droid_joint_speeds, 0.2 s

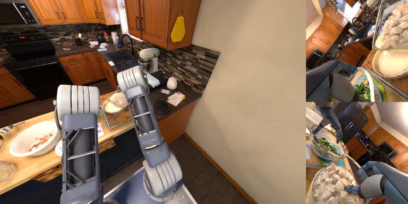R joints 7 44 -25 84 85 63 -110, 817 -226 1179, 19 24 -95, 75 59 30, 26, tips 16 32 105, 18 72 92, 4 71 93, -11 68 91. L joints -34 42 -36 102 -56 -26 67, 823 15 1140, 25 -7 -97, -93 25 -26, 81, tips 13 10 103, 18 -89 104, 3 -89 105, -11 -90 102. Torso joints 705. Camera 133 -47 1701, 60 -41 -69, -56 -83 0

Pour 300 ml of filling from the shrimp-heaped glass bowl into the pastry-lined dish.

[0.00, 0.00, 0.00, 0.00, 0.00, 0.00, 0.00, 0.86, 0.000, 0.000, 0.000, 0.000, 0.000, 0.000, 0.000, 0.000, 0.000, 0.000, 0.000, 0.000, 0.00, 0.00, 0.00, 0.00, 0.00, 0.00, 0.00, 0.00, 0.000, 0.000, 0.000, 0.000, 0.000, 0.000, 0.000, 0.000, 0.000, 0.000, 0.000, 0.000, 0.000]
